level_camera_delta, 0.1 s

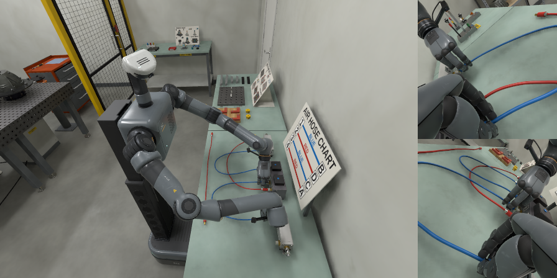R 199 956 523, -1 100 0, 7 0 100, 4, tips 17 37 123, 24 55 125, 6 60 124, -13 40 60. L 220 957 737, 0 100 0, 13 0 99, 4, tips 17 -35 123, 24 -54 125, 6 -58 125, -13 -40 62. Base. Camera 1012, -5 64 77, 100 8 0

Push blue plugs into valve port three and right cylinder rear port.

R504500499500500500496t506539478i498477489m500481490r500501498 L505500500500500500496t505464482i498520490m500519490r500500497 B500500500
